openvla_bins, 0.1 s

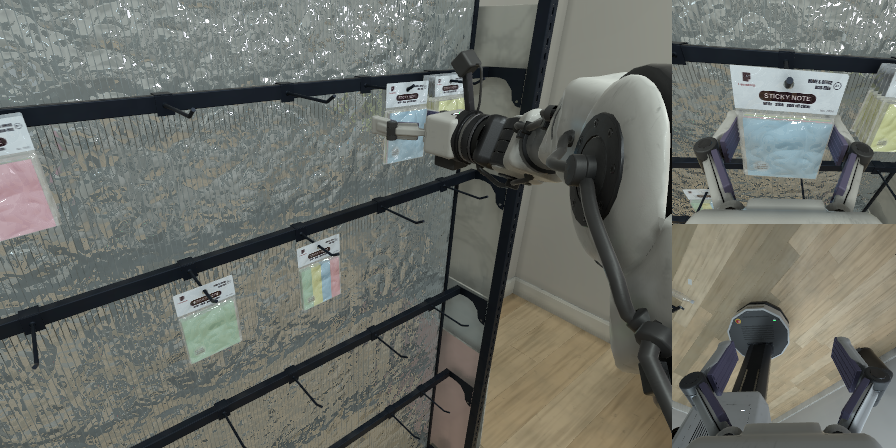R 683 47 348, 2 90 44, 99 5 -15, 96. L 99 -162 657, -58 -35 74, 81 -27 52, 83. Camera 1383, -2 -90 -44

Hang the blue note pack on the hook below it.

128 128 128 128 128 128 255 129 128 125 128 128 128 194
